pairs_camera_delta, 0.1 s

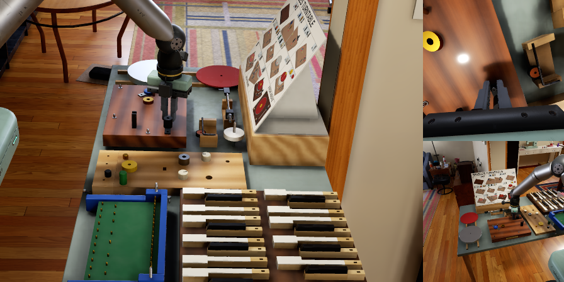R -116 -69 1758, -5 86 51, 96 18 -20, 12. Base. Camera 1673, 5 -86 -51

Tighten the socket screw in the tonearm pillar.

position x=-4 y=+0 z=-1 rotation rx=+1.4 ry=-24.9 rz=-14.9 grip=+10 | base forward=+0 left=+0 turn_left=+0.0
